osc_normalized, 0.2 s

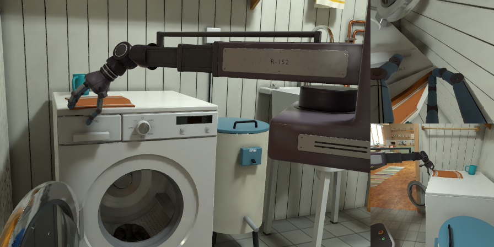R 845 -2 865, 66 31 -69, 63 28 73, 44, tips 0 -73 147, 8 5 147, -7 4 147. Camera -2 979 1052, 40 -90 -19, -91 -41 3

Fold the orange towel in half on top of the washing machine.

[0.005, -0.005, 0.020, 0.163, 0.039, -0.151, 0.39, 0.000, 0.000, 0.000, 0.000, 0.000, 0.000, 0.000, 0.000, 0.000]
